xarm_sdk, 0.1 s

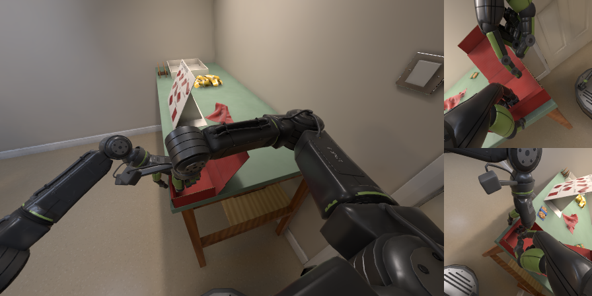R 372 -45 975, -22 -1 -98, 97 5 -22, 0, tips 32 78 95, 29 110 121, 5 40 64, -10 37 59, -22 38 55. L 492 -4 892, 0 0 -100, 10 100 0, 25, tips 13 -30 123, 19 -70 125, 4 -70 124, -13 -70 121, -28 -72 109. Base. Camera 101 -34 1371, 69 -30 -66, -40 -92 0
right.set_servo_cartesian([371.6, -45.4, 975.2, -167.4, 0.1, 93.1])
right.set_gripper_position(0)
right.move_thumb(32.3, 77.7, 94.5)
right.move_index(28.7, 110.1, 121.0)
right.move_middle(5.2, 39.8, 64.1)
right.move_ring(-9.6, 37.4, 58.7)
right.move_little(-21.8, 37.6, 54.7)
left.set_servo_cartesian([492.1, -4.0, 892.2, -179.9, -0.1, 174.5])
left.set_gripper_position(223)
left.move_thumb(13.4, -29.8, 123.4)
left.move_index(19.0, -70.5, 124.7)
left.move_middle(3.8, -69.5, 124.3)
left.move_ring(-12.6, -69.8, 121.1)
left.move_little(-27.7, -71.9, 109.1)
base.move(0.0, 0.0, 0.0)

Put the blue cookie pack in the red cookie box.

right.set_servo_cartesian([371.1, -48.2, 977.0, -167.2, 0.1, 93.2])
right.move_thumb(32.2, 77.8, 94.5)
right.move_index(28.6, 110.3, 120.9)
right.move_middle(5.2, 39.8, 64.0)
right.move_little(-21.6, 37.7, 54.6)
left.set_servo_cartesian([492.4, -4.7, 894.0, -179.9, -0.1, 174.5])
left.set_gripper_position(322)
left.move_thumb(15.1, -21.4, 124.2)
left.move_index(20.8, -72.6, 125.6)
left.move_middle(3.7, -71.8, 125.6)
left.move_ring(-12.6, -72.5, 121.7)
left.move_little(-27.6, -75.2, 109.4)
